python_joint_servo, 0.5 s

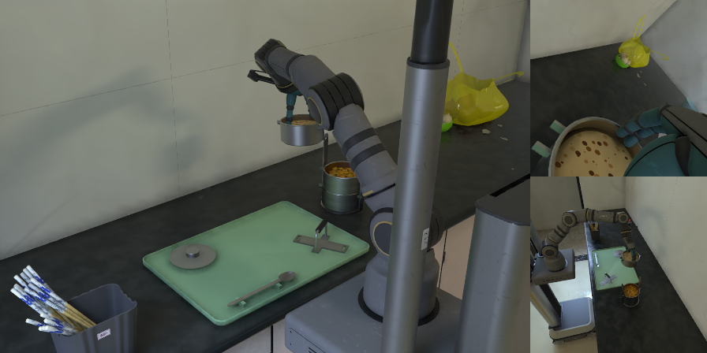R joints -5 38 -30 60 -20 72 74, 560 -215 275, 0 -4 -100, 6 -100 4, 78, tips 12 -5 105, 19 86 104, 5 86 106. Torso joints 590. Base. Camera -516 810 819, 69 -58 -43, -65 -76 -1
arm.servo_j([-0.080, 0.665, -0.515, 1.049, -0.347, 1.250, 1.284])
arm.gripper.move(0.078)
arm.move_thumb(0.012, -0.005, 0.105)
arm.move_index(0.019, 0.086, 0.104)
arm.move_middle(0.005, 0.086, 0.106)
torso.move(0.590)
base.move(0.000, 0.000, 0.000)

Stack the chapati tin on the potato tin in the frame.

arm.servo_j([-0.081, 0.665, -0.515, 1.046, -0.347, 1.253, 1.284])
arm.gripper.move(0.081)
arm.move_thumb(0.017, -0.041, 0.084)
arm.move_index(0.021, 0.089, 0.105)
arm.move_middle(0.003, 0.122, 0.090)
base.move(-0.032, -0.097, 0.000)
